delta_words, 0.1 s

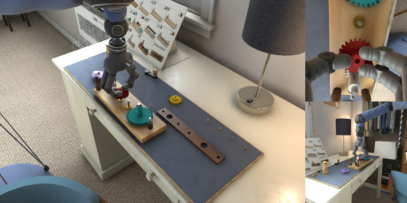R -128 622 764, -4 100 -3, -77 -5 -64, 9, tips 0 -18 158, 15 14 160, -15 14 160. Base. Camera 701, -1 66 75, 100 1 0

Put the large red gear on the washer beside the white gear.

R right 0 close 9t500504499i500495498m500495497 B500500500
